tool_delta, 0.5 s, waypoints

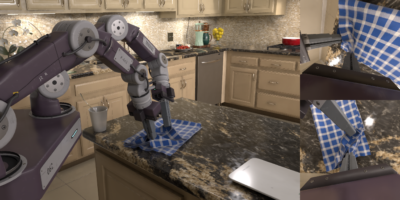R -5 422 968, 19 94 28, 83 0 -56, 3. L 57 402 1024, 12 83 -55, 44 46 77, 3. Camera 480, -1 28 96, 100 3 0

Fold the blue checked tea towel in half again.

R503500489500500500501 L500500500500500500497
